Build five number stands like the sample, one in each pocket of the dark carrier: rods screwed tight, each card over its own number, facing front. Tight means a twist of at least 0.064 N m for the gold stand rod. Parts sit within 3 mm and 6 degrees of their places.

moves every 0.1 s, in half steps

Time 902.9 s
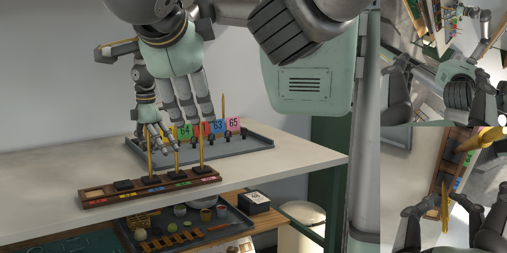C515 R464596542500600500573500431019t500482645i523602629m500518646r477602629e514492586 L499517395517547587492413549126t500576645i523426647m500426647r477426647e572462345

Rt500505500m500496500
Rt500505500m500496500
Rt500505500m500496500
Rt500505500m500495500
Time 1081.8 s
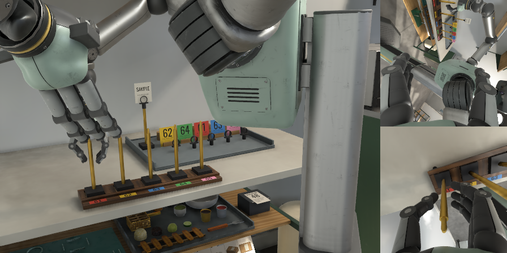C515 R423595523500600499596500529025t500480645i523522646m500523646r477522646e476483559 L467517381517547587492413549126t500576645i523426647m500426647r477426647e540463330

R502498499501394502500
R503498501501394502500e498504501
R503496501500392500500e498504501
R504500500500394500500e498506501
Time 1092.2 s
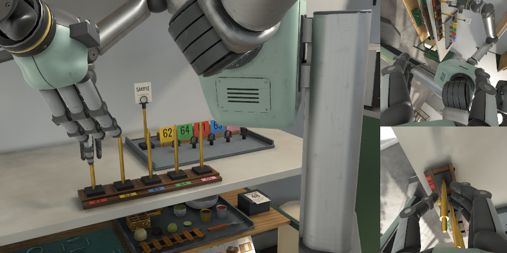C515 R423595523500600500472500596025t500480645i523522646m500523647r477522646e476481558 L467517381517547587492413549126t500576645i523426647m500426647r477426647e540464330

R505498502500430500500
R505500502500450500500
R503500503500470500500
R503498501498486501500
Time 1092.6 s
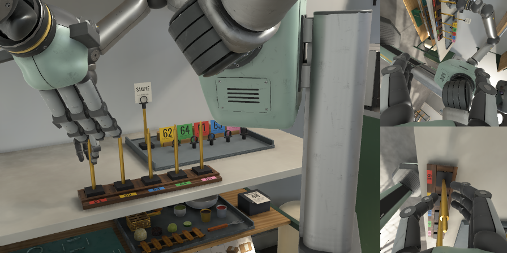C515 R423595523500600500443500582025t500480645i523522646m500523647r477522646e476479556 L467517380517547587492413549126t500576645i523426647m500426647r477426647e540464330

hold
R503498501500500500500
hold
Rt500509500m500495501
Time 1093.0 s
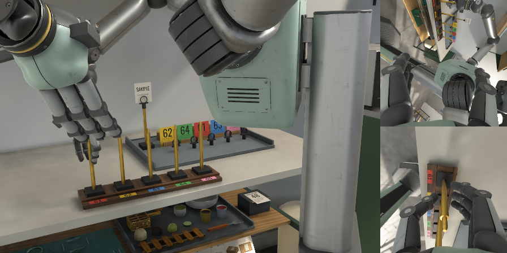C515 R423595523500600500443500582025t500480645i523522646m500523647r477522646e476478556 L467517381517547587492413549126t500576645i523426647m500426647r477426647e540464330

Rm500489497
Rt500509500m500489497
Rm500489496
Rt500506500m500490496
Rt500508499m500490496
Rt500510498
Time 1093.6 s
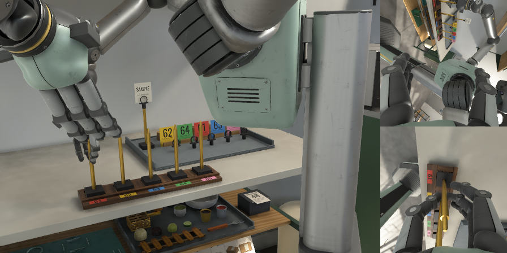C515 R423595523500600500443500582007t500489646i523522646m500514645r477522646e476478556 L467517381517547587492413549126t500576645i523426647m500426647r477426647e540464330

Rt500511496
Rt500512495
Rt500512493
Rt500511493
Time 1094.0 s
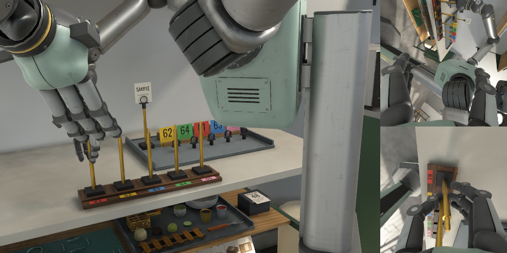C515 R424595523500600500443500582007t500491645i523522646m500515645r477522646e476478556 L467517381517547587492413549126t500576645i523426647m500426647r477426647e540464330

hold
hold
R504500498500514500500
R504500494500534500500
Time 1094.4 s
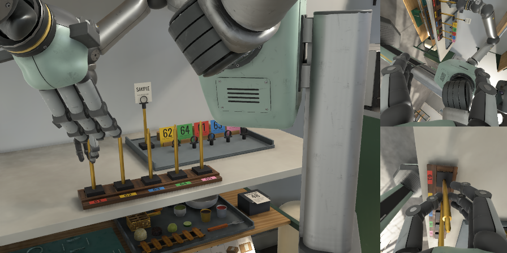C515 R424595523500600500449500586007t500491644i523522646m500515645r477522646e476479557 L467517381517547587492413549126t500576645i523426647m500426647r477426647e540464330

R502498495500566500500
R500498500500592500500
R500498500498604501500
R500500500498606501500
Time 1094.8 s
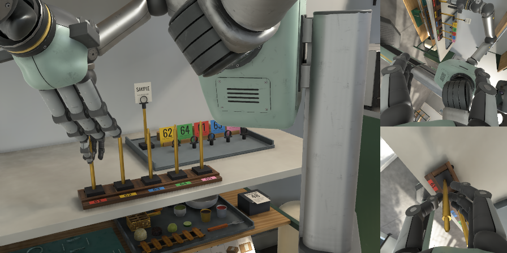C515 R423595522500600500514500599007t500491644i523522646m500515645r477522646e476484559 L467517381517547587492413549126t500576645i523426647m500426647r477426647e540464330

R498500501500608500500
R499498503500606500500
R499500503500606500500
R500500504500608500500e501522508
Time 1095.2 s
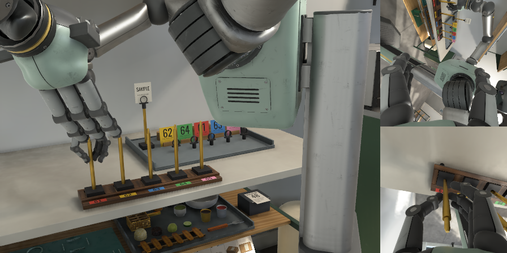C515 R422595523500600500581500559007t500491644i523522646m500516645r477522646e476490562 L467517381517547587492413549126t500576645i523426647m500426647r477426647e540464330

R500498504500606500500
R502498505500604500500
R502498505498606501500
R502500505498606501500e502506504
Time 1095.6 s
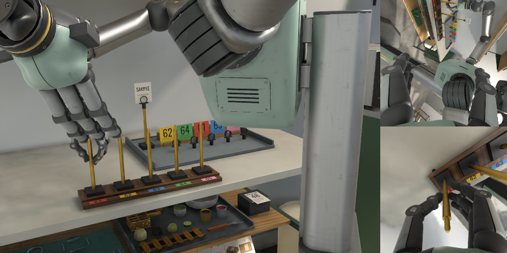C515 R422595524500600499599500483007t500491644i523522646m500516645r477522646e477495564 L467517381517547587492413549126t500576645i523426647m500426647r477426647e540464330

R502500505500608500500
R504498505500606500500e499498498
R504500505500606500500e500498500
R505500502500606500500e500502500
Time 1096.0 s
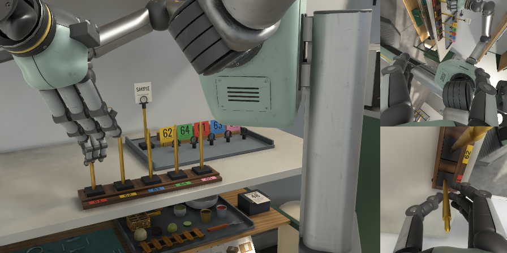C515 R423595524500600500557500418007t500491644i523522646m500516645r477522646e477495565 L467517380517547587492413549126t500576645i523426647m500426647r477426647e540463330

R505498502500606500500e500500500
R505498502500606500500e501500502
R507500501500604500500e500496500
R507498501500606500500
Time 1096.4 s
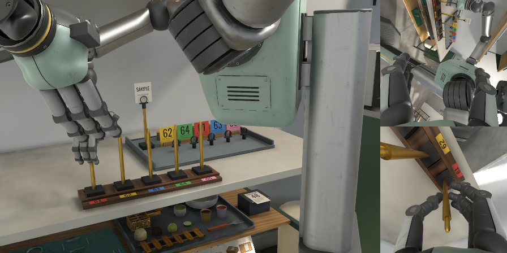C515 R423595524499600500481500402007t500491644i523522646m500516645r477522646e478495565 L467517381517547587492413549126t500576645i523426647m500426647r477426647e540463330

R506498499500606500500e501500502
R506500499500606500500e501500502
R508500499500608500500e500498500
R508500499500606500500e500500500
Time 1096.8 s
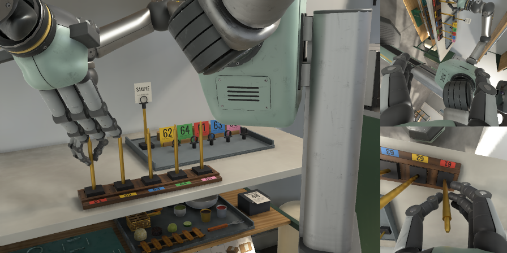C515 R424595524500600500416500445007t500491644i523522646m500516645r477522646e478495566 L467517381517547587492413549126t500576645i523426647m500426647r477426647e540463330

R505500498500606500500e499504498
R503500497500602500500e499500498
R504500498500592500500 Le497500499
R502500499500572500500
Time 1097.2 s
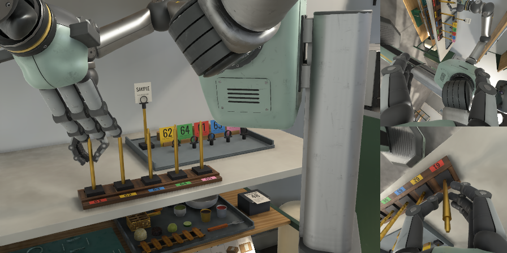C515 R424595523500600501401500512007t500491644i523522646m500516645r477522646e478495566 L467517380517547587492413549126t500576645i523426647m500426647r477426647e540464330

R502500499500550500500
R503500501498532501500
R503500501498514501500
R503500501500504500500
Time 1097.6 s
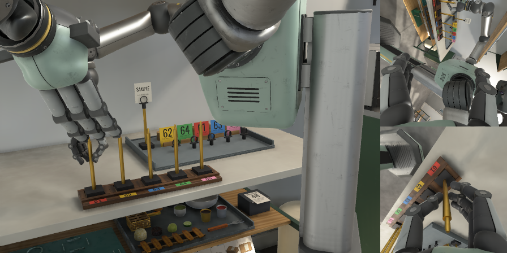C515 R424595523500600500405500532007t500491644i523522646m500516645r477522646e478497566 L467517381517547587492413549126t500576645i523426647m500426647r477426647e540463330

hold
hold
Rt500492499m500505499
Rt500494498
Rt500494498
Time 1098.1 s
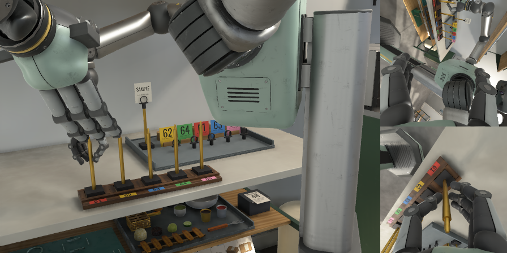C515 R424596523500600500405500532013t500488643i523522646m500518644r477522646e478497566 L467517381517547587492413549126t500576645i523426647m500426647r477426647e540463330

R503498501t500492500m500507500
Rt500494502m500504502
Rm500502502
Rt500498502
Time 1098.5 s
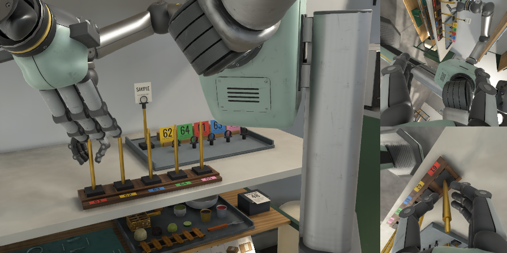C515 R424596523500600500405500532025t500480644i523522646m500523646r477522646e478497566 L467517381517547587492413549126t500576645i523426647m500426647r477426647e540463330

Rm500499501
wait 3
R499498503500484500500
R497498503500464500500e494488492
R499498503500434500500 Le497500497
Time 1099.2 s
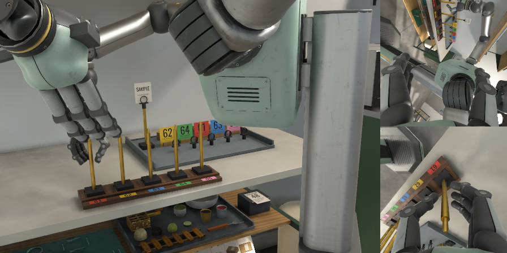C515 R424596523500600500402500520025t500480645i523522646m500523646r477522646e478496565 L467517381517547587492413549126t500576645i523426647m500426647r477426647e540463330

R501500502500408500500
R503500503500398500500e496478491
R503496501500396500500
R503498501500394500500e497472488
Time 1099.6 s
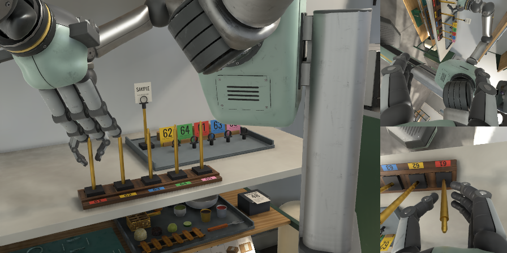C515 R423595523500600501414500450025t500480645i523522646m500523646r477522646e477491564 L467517381517547587492413549126t500576645i523426647m500426647r477426647e540463330

R503500501500394500500
R501498502500394500500
R503496501500396500500e495472485
R503498501500396500500
